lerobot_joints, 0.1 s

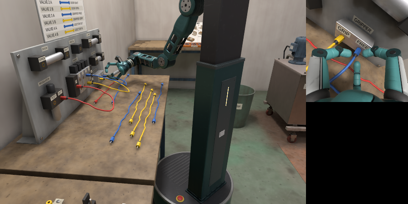R joints -7 23 69 74 -95 19, 552 271 876, 46 79 -41, 85 -52 -5, 31, tips 0 -24 136, 20 12 137, -20 12 136. Torso joints 656. Base. Camera -690 864 1290, 71 -56 -42, -62 -78 -2
{"j1.pos": -6.9, "j2.pos": 23.1, "j3.pos": 69.4, "j4.pos": 74.0, "j5.pos": -95.3, "j6.pos": 19.2, "grip.pos": 21, "thumb_x.pos": 0.0, "thumb_y.pos": -23.8, "thumb_z.pos": 136.4, "index_x.pos": 20.3, "index_y.pos": 11.7, "index_z.pos": 136.7, "middle_x.pos": -20.3, "middle_y.pos": 11.7, "middle_z.pos": 136.2, "t1.pos": 655.7, "forward.pos": 0.0, "left.pos": 0.0, "turn_left.pos": 0.0}

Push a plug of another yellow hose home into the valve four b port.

{"j1.pos": -6.2, "j2.pos": 22.3, "j3.pos": 71.0, "j4.pos": 74.1, "j5.pos": -96.2, "j6.pos": 19.9, "grip.pos": 21, "thumb_x.pos": 0.0, "thumb_y.pos": -24.3, "thumb_z.pos": 136.1, "index_x.pos": 21.2, "index_y.pos": 12.2, "index_z.pos": 136.7, "middle_x.pos": -20.7, "middle_y.pos": 11.7, "middle_z.pos": 136.5, "t1.pos": 655.7, "forward.pos": 0.0, "left.pos": 0.0, "turn_left.pos": 0.0}
